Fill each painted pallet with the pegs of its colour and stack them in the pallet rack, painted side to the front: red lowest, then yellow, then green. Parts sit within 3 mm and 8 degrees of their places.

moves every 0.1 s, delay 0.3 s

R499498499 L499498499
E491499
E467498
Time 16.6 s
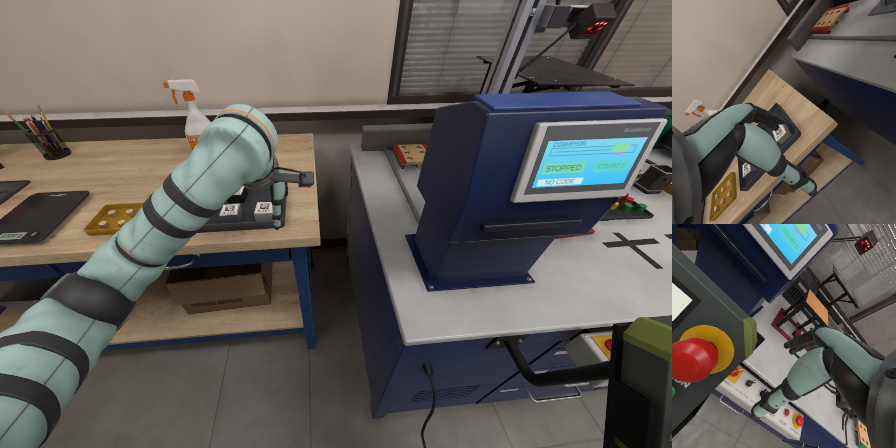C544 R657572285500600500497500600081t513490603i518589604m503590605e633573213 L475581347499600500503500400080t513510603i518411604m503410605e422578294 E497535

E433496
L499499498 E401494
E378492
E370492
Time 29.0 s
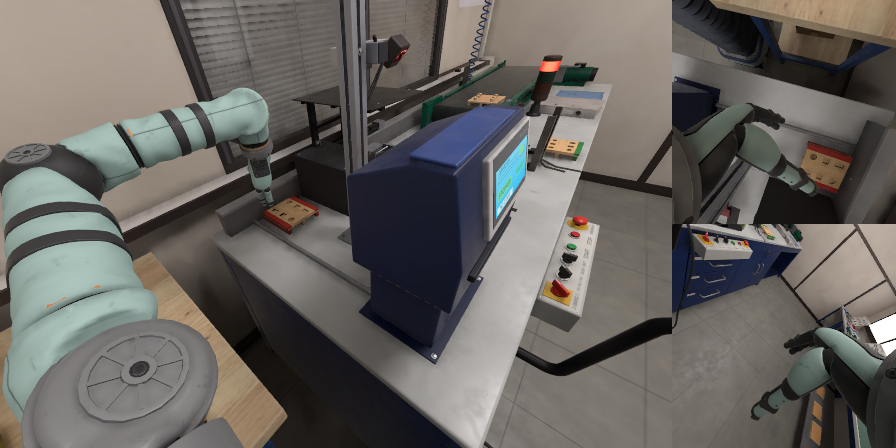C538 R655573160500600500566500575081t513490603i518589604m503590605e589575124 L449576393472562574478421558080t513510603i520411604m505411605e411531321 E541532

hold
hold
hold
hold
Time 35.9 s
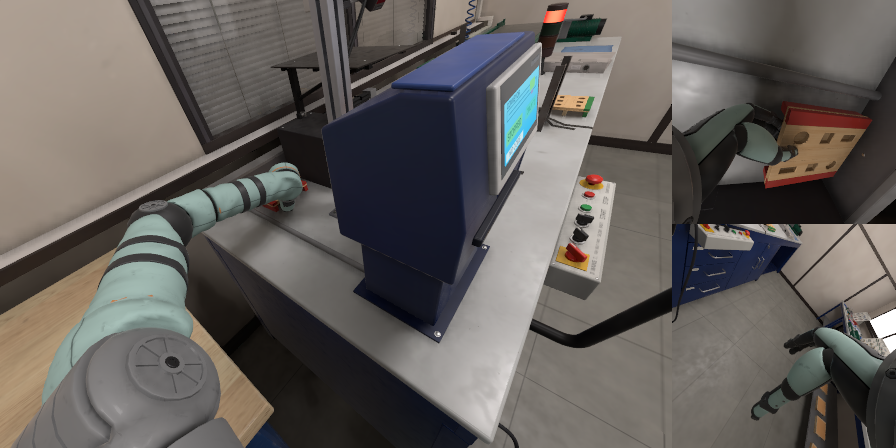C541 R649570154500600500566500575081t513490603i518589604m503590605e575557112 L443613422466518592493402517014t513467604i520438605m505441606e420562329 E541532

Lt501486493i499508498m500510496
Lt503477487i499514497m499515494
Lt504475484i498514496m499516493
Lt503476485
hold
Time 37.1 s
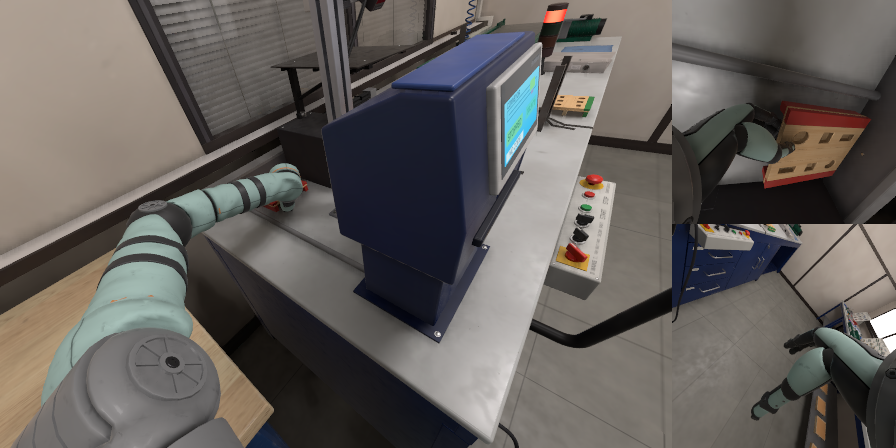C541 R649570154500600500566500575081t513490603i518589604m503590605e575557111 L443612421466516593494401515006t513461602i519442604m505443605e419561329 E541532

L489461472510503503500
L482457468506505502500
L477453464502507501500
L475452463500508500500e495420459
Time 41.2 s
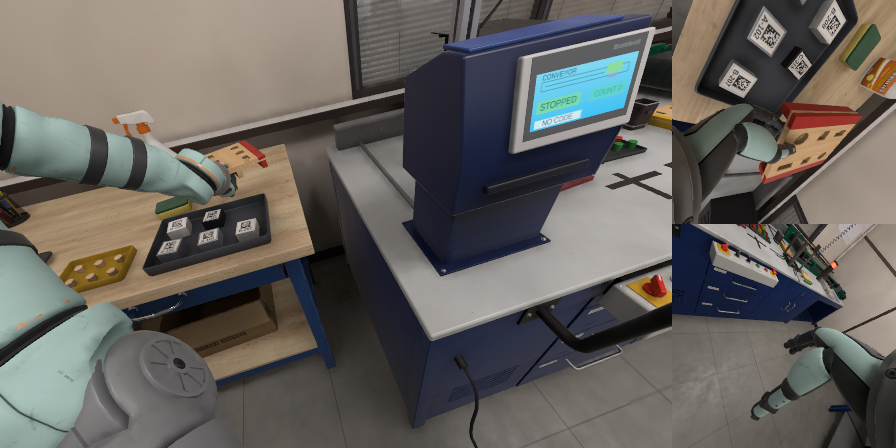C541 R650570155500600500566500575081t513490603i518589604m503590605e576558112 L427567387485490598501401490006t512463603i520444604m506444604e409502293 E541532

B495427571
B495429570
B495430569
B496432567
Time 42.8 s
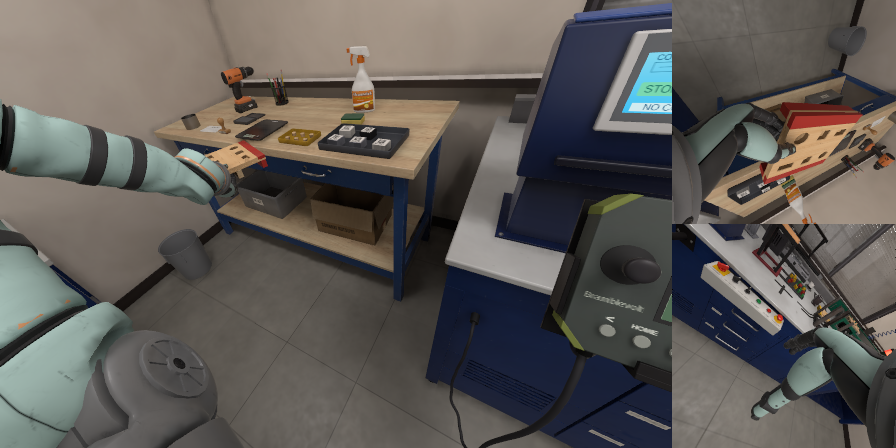C541 R650571155500600500566500575081t513490603i518589604m503590605e575558113 L427566387485489598502401490006t512463603i520444604m506444604e408502293 E541532

B498479522
B498483517
B498488511
B499493506
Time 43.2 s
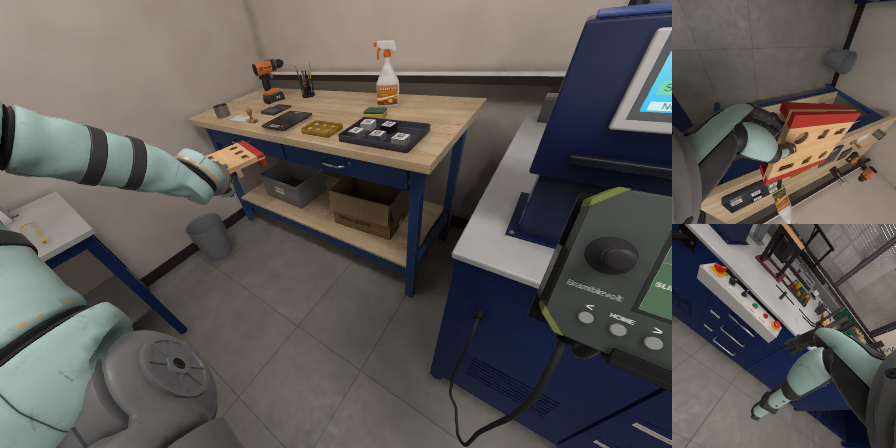C541 R650571155500600500566500575081t513490603i518589604m503590605e574558113 L427566387485489598502401490006t513463603i520444604m506444604e407502293 E541532

hold
hold
hold
hold
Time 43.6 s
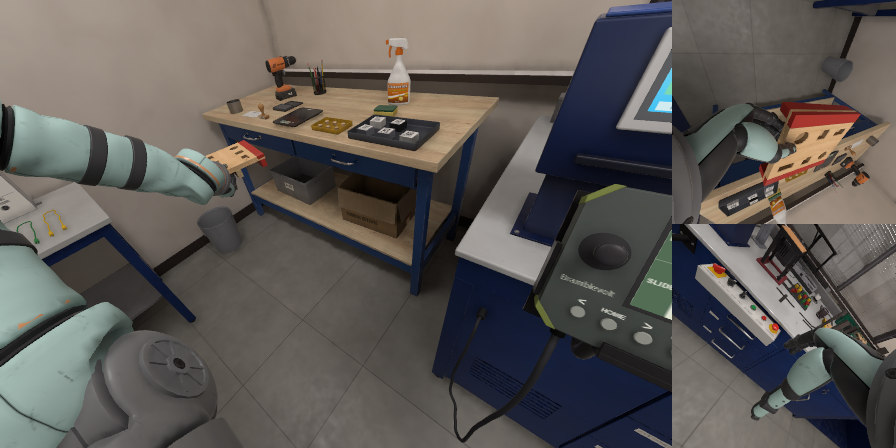C541 R650571155500600500566500575081t513490603i518589604m503590605e575558112 L427566387485489598502401490006t513463603i520444604m506444604e408502293 E541532

hold
hold
E495500
E475500
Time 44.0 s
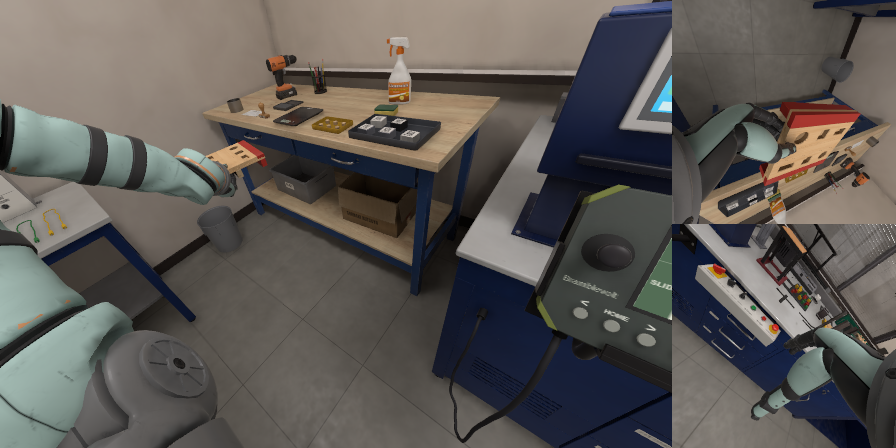C541 R650570154500600500566500575081t513490603i518589604m503590605e575558112 L427567387485490598502401490006t513463603i520444604m506444604e408502293 E541532

E444500
E410500
E384500
E370500
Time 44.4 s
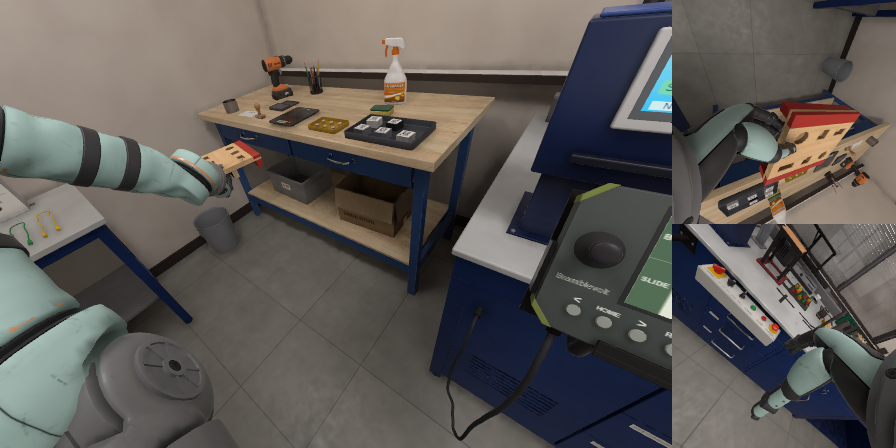C541 R652570159500600500564500577081t513490603i518589604m503590605e578557114 L422566385482490598502401490006t513463603i520444604m506444604e406502290 E540532

E371500
Li499511496m499512496 E387500
E417500
E452500
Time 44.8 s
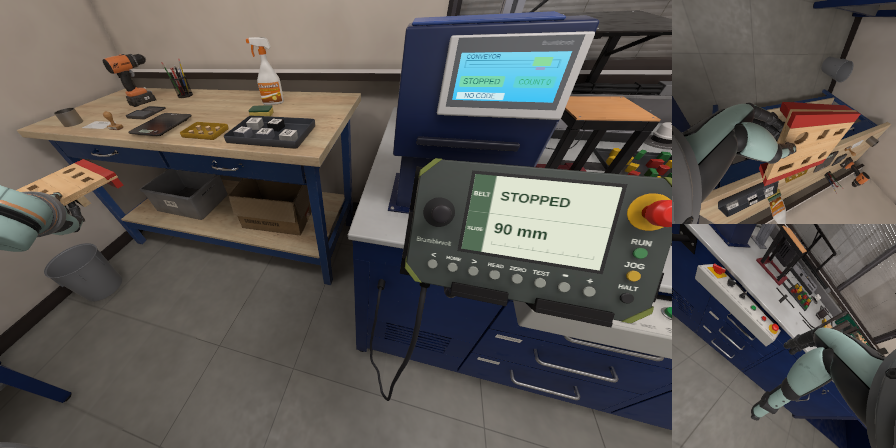C544 R666569230500600500524500597081t513490603i518589604m503590605e619556159 L361565335442490581506401492006t513463603i520444604m506444604e387501243 E514532

hold
hold
hold
hold
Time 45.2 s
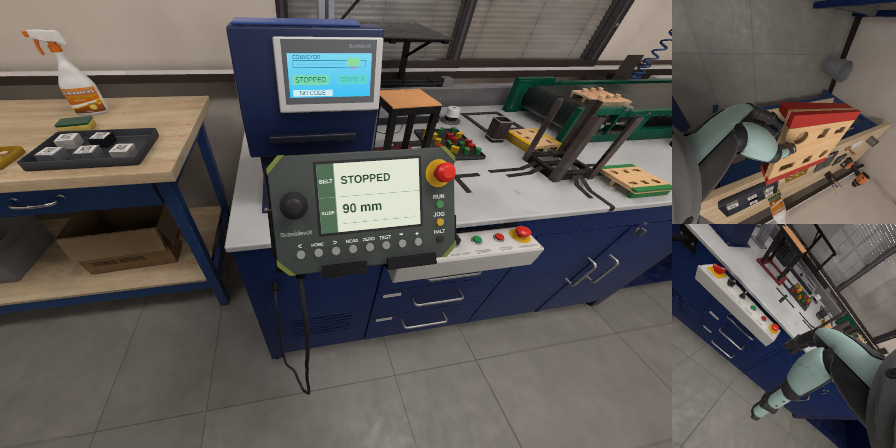C544 R650569295500600500484500599081t513490603i518589604m503590605e635556210 L329565271415490551509401495006t513463603i520444604m505444605e390501197 E490532

hold
hold
hold
L502499501500502500500
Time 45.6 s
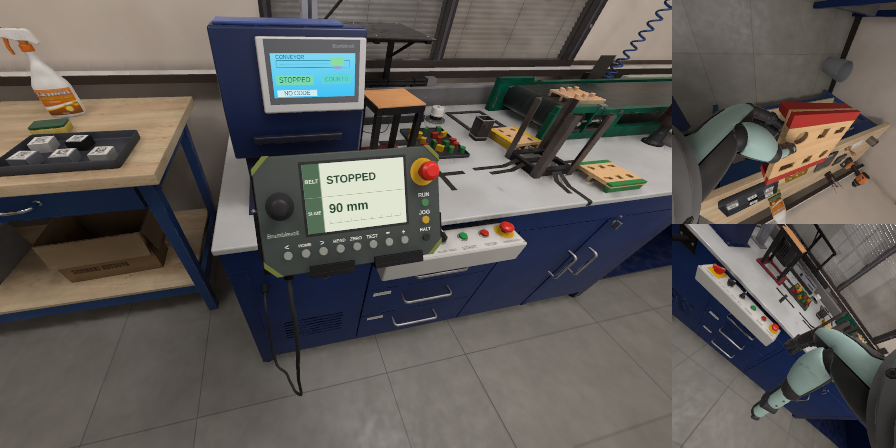C544 R648569299500600500482500598081t513490603i518589604m503590605e636556214 L328565267413490549509401495006t513463603i520444604m505444605e390501194 E488532

L505501505500506500500
L510504509500511501500
L516506513501516501500e494511489
L521507515501520500500e492515484
L524508516500522500500e492516483
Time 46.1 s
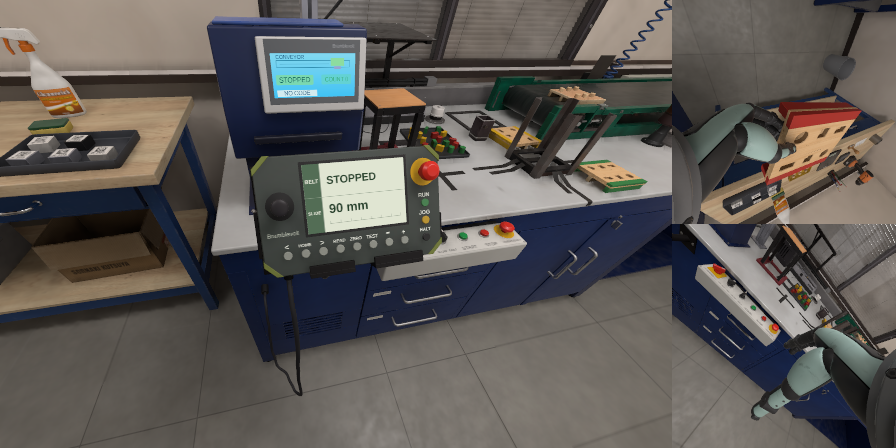C544 R648569299500600500482500598081t513490603i518589604m503590605e636556214 L329566268415490552509400495006t513463603i520444604m505444605e390501194 E488532

L527507515500523500500e493518482
L530507514500525500500e494520481
L534507512500527501500e494522480
L541508511500530501500e495524480
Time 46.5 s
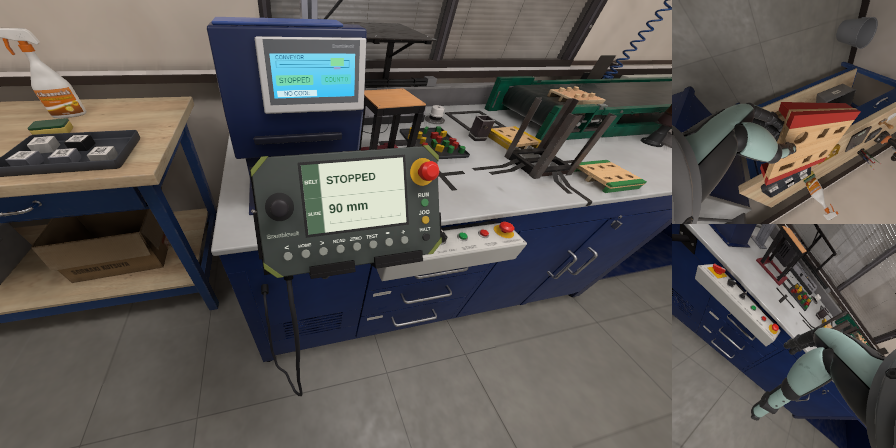C544 R648569299500600500482500598081t513490603i518589604m503590605e636556214 L339570276434490574507401492006t513463603i520444604m505444605e387507188 E488532

L551508509500535500500e497522483
L559507504500540500500e500512490
L563505497501543500500e501499499
L565502489501544500500e502490506
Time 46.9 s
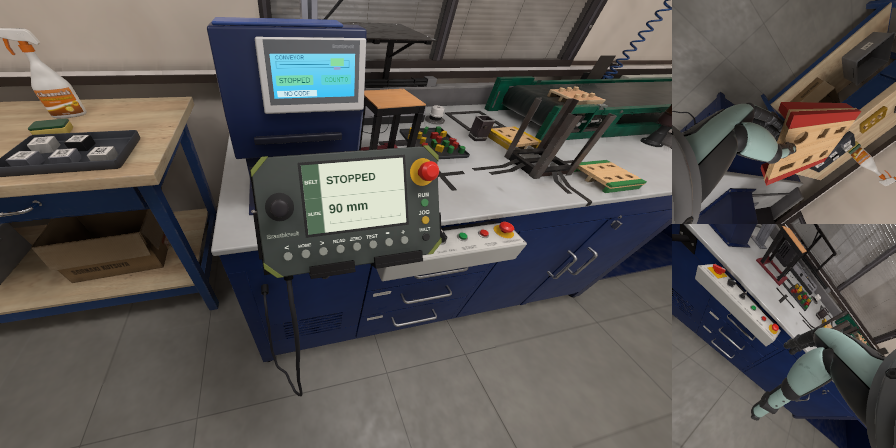C544 R648569299500600500482500598081t513490603i518589604m503590605e636556214 L355574282468490594504400491006t513463603i520444604m505444605e385516179 E488532

L565500481501544500500e502487509
L563498473500544499500e502489509
L558496467500543499500e501492507
L550495463501540500500
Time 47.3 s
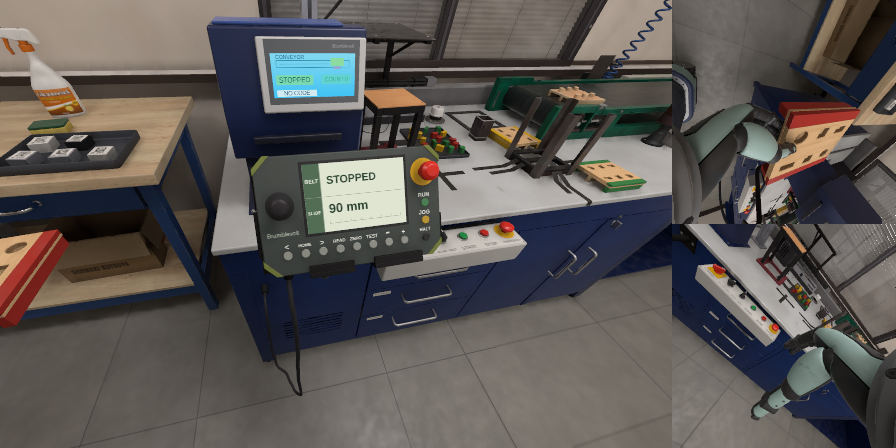C544 R648569299500600500482500598081t513490603i518589604m503590605e636556214 L385577282530490595498400491006t513463603i520444604m505444605e385516178 E488532

L541493463501535500500
L532493466500529499500
L523493472500523499500e500502499
L514494481500516499500e499503498
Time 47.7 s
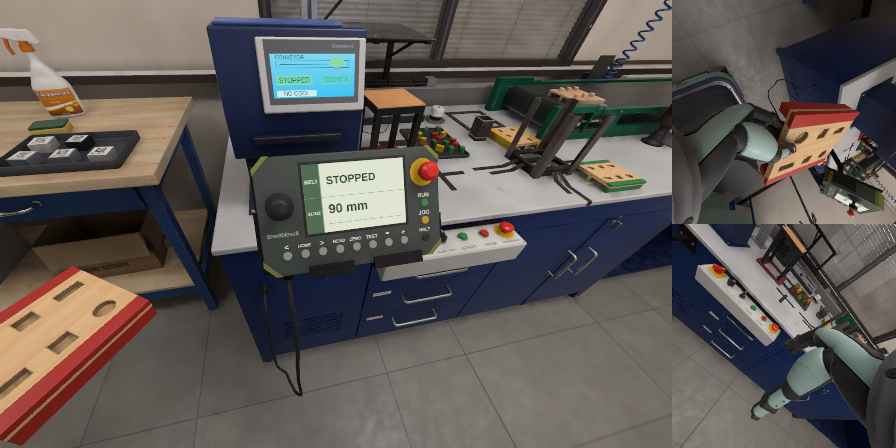C544 R648569299500600500482500598081t513490603i518589604m503590605e636556214 L412576267580491559493400494006t513463603i520444604m505444605e387512180 E488532

L506496490500508499500
hold
L500498498
hold
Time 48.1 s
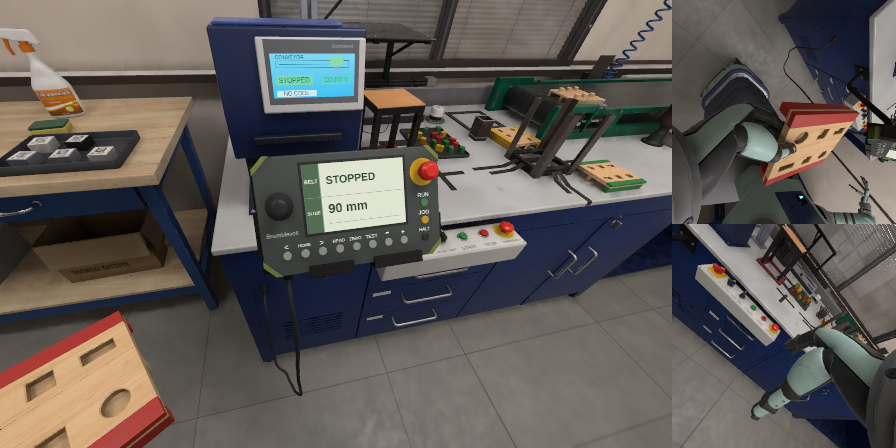C544 R648569299500600500482500598081t513490603i518589604m503590605e636556214 L423574254595490529491400497006t513463603i520444604m505444605e387512179 E488532

hold
B500499501
B499495503
B497488507
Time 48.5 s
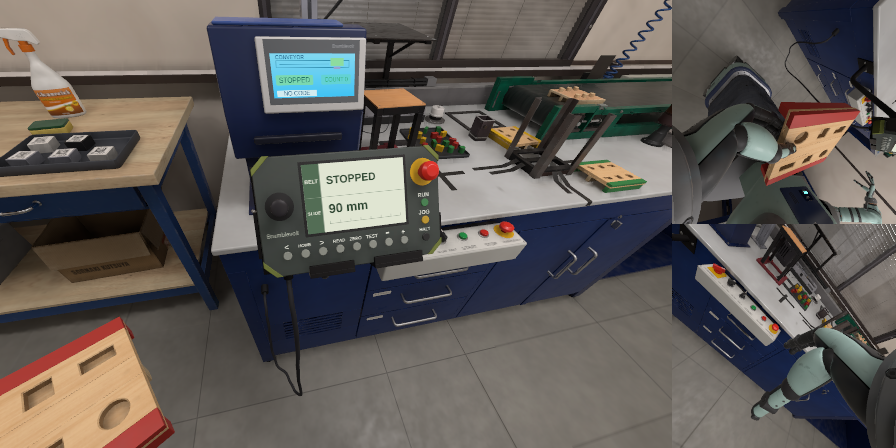C544 R648569299500600500482500598081t513490603i518589604m503590605e636556214 L423574253596490527491400497006t513463603i520444604m505444605e387512179 E488532

B495480511
B493472515
L505497499 B491466520
B490459524
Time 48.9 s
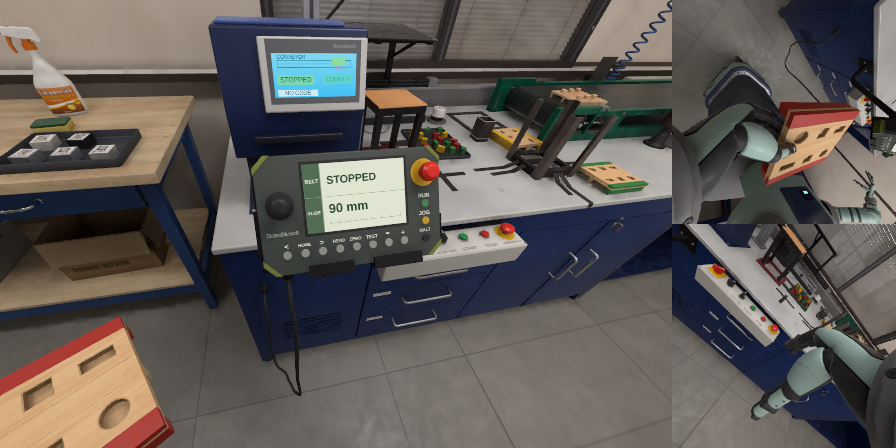C544 R649568299501600500482500598081t513490603i518589604m503590605e637556214 L424574253596490527490401497006t513463603i520444604m505444605e389512179 E488532

B489453527
B488447530
B487443532
B487439534
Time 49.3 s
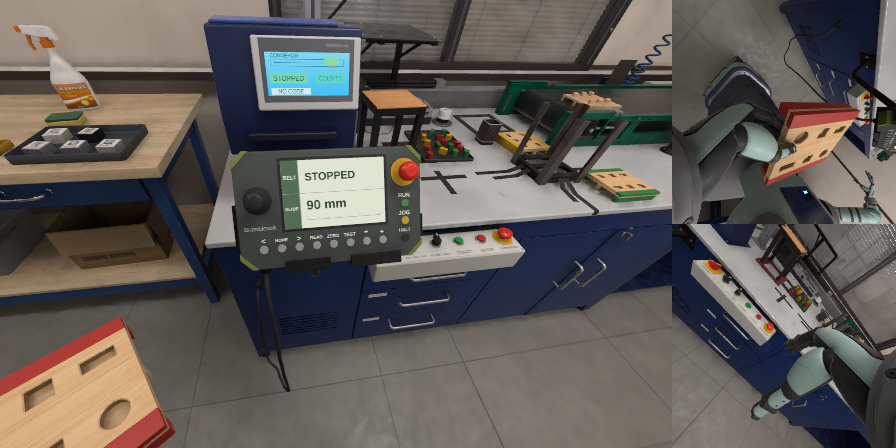C544 R649569299500600500482500598081t513490603i518589604m503590605e636556214 L424574253596490527490401497006t513463603i520444604m505444605e388512179 E488532

B486436536
B485434538
B485433539
B485432539
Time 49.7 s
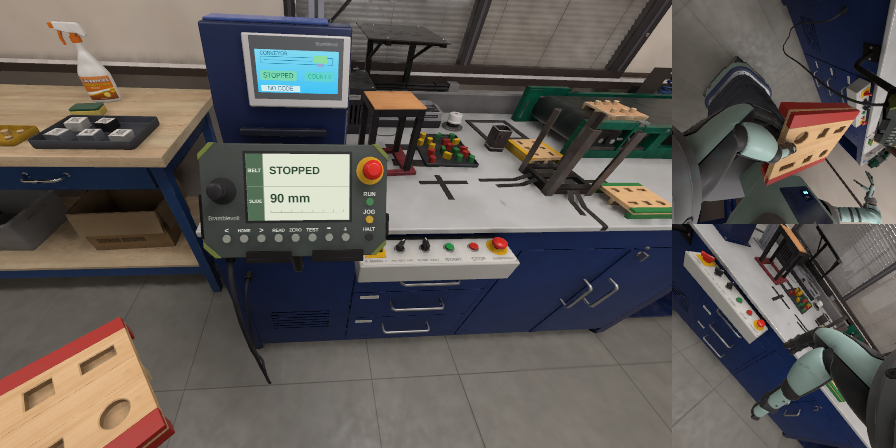C544 R648569299500600500482500598081t513490603i518589604m503590605e636556214 L424574253596490527490401497006t513463603i520444604m505444605e388512180 E488532

B485433538
B485434538
B486436536
B487439534
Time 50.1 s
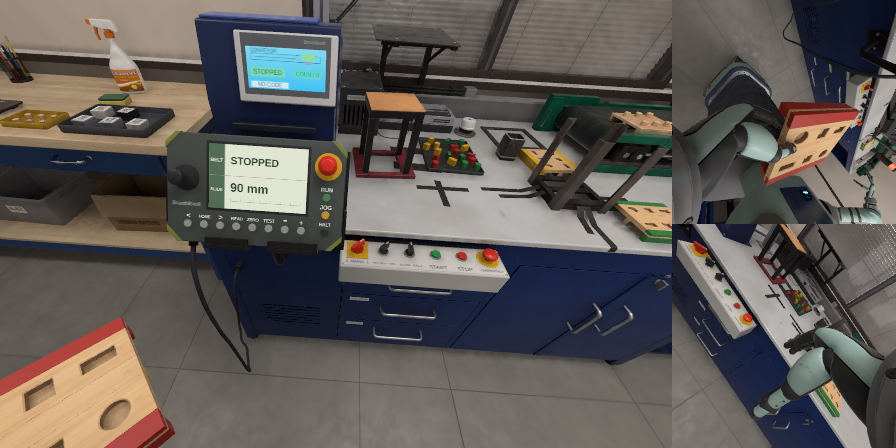C544 R648569299500600500482500598081t513490603i518589604m503590605e636556214 L424574253596490527490400497006t513463603i520444604m505444605e387512180 E488532

B487443532
B488448530
B489454527
Lt503473483m500511496 B491460523
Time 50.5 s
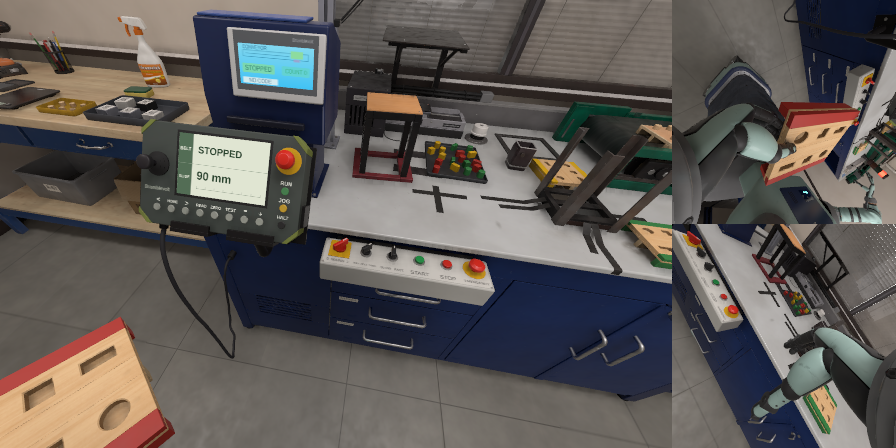C544 R648569299500600500482500598081t513490603i518589604m503590605e635556214 L423574253596490527491400497006t513463603i520444604m505444605e387512180 E488532

B492467519
B493474515
B495481511
B498488507
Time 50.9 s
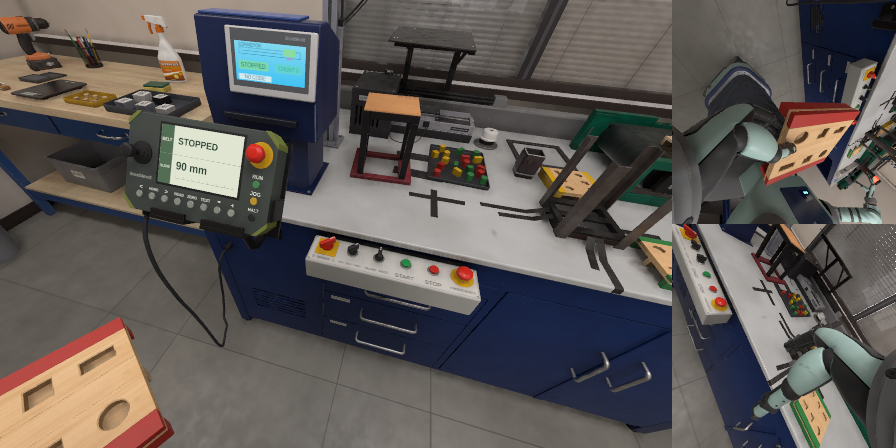C544 R648569299500600500482500598081t513490603i518589604m503590605e635556214 L423573253596490527491400497006t513463603i520444604m505444605e386512180 E488532

B499495502
B500494499
B501487497
B501478495
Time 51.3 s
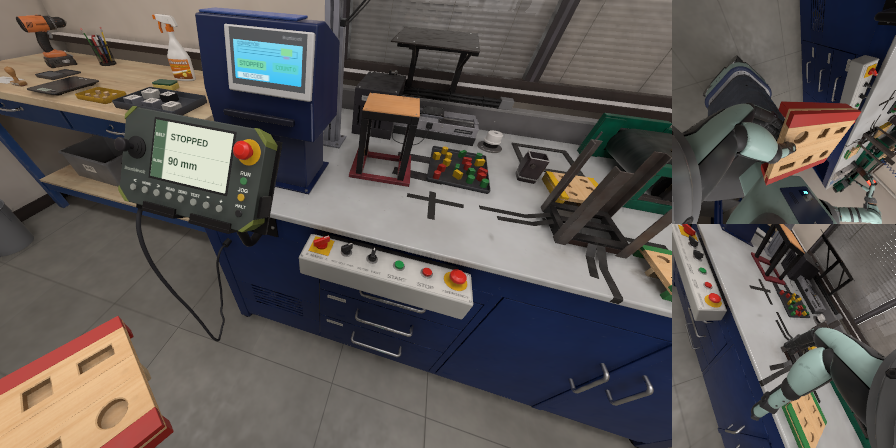C544 R648569299500600500482500598081t513490603i518589604m503590605e635556214 L423573253596490527491400497006t513462603i520443604m506444605e386512180 E488532

B501468493
B501460491
B501453489
B501447488
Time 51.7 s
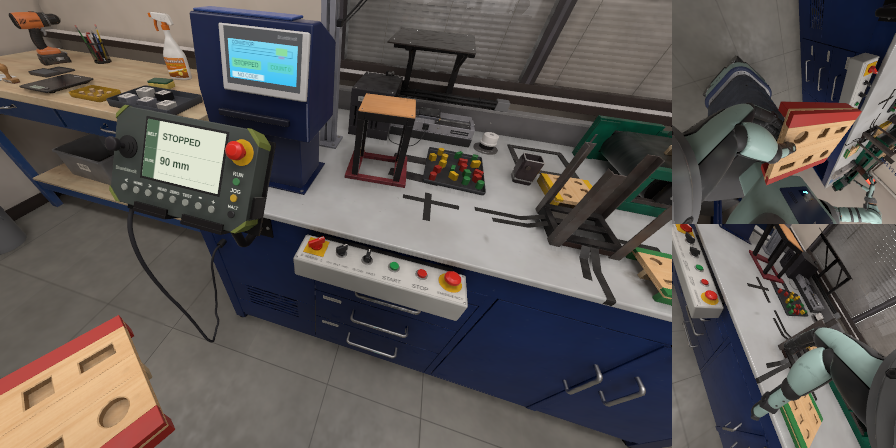C544 R649568299501600500482500598081t513490603i518589604m503590605e638556214 L424574253596489527490401497006t513462603i520443604m506444605e389512180 E489532

B502442488
B502437487
B502434485
B502432485
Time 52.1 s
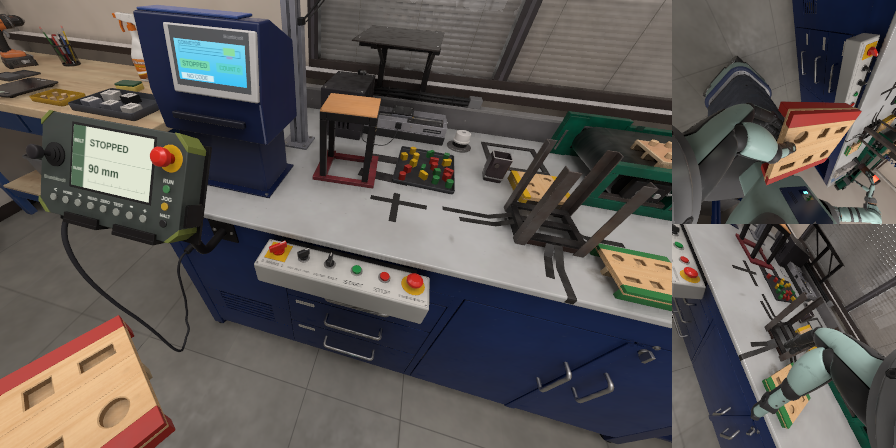C544 R649569299500600500482500598081t513490603i518589604m503590605e636556214 L424574253596490527490401497006t513462603i520443604m506444605e388512179 E488532

B501432485
B501433485
B502436486
B502439487
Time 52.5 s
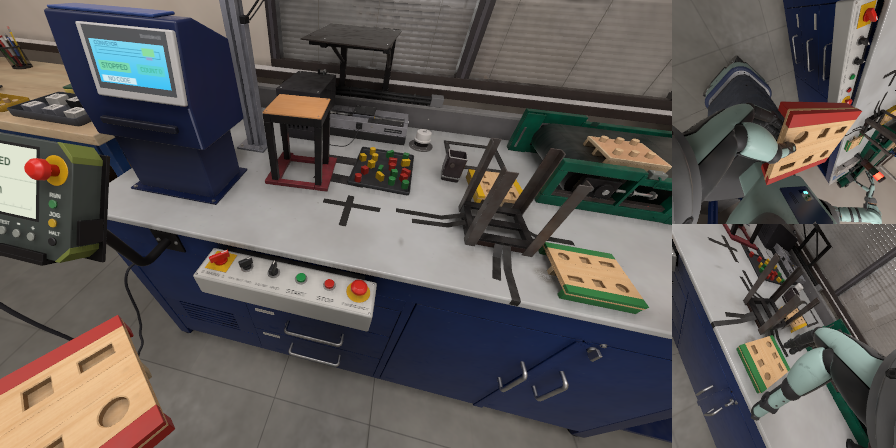C544 R648569299500600500482500598081t513490603i518589604m503590605e636556214 L424574253596490527490400497006t513462603i520443604m506444605e387512179 E488532

B501443488
B501449489
B502456490
B501463492
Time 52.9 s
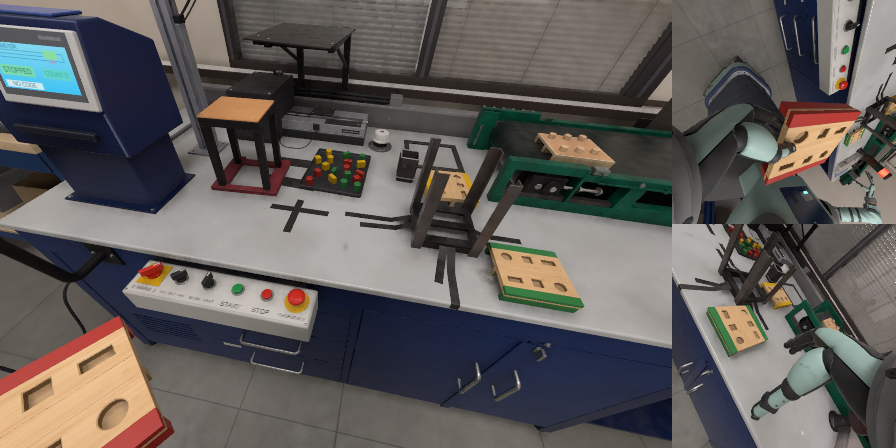C544 R648569299500600500482500598081t513490603i518589604m503590605e635556214 L423573253596490527491400497006t513462603i520443604m506444605e387512179 E488532

B501472494
B501481496
B500490498
hold
